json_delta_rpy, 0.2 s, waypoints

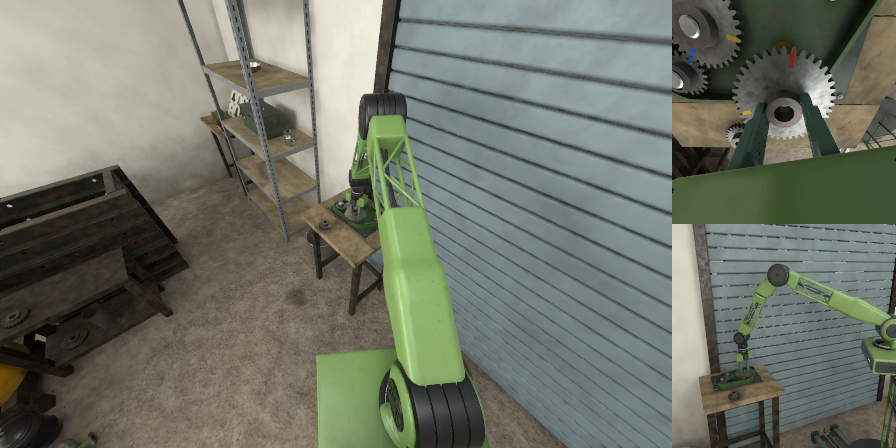R 947 -5 93, 0 0 -100, -64 -77 0, 39. Base. Head -5 46. Camera 21 188 977, 69 -6 -72, -9 -100 0

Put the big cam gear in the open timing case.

{"arm": {"position": {"x": 8.1, "y": -10.7, "z": 5.0}, "rotation": {"roll": 0.0, "pitch": 0.0, "yaw": -9.0}, "grip": 0.28}, "base": {"forward": -0.1, "left": 0.2, "turn_left": 0.0}, "head": {"pan": 0.1, "tilt": 0.0}}
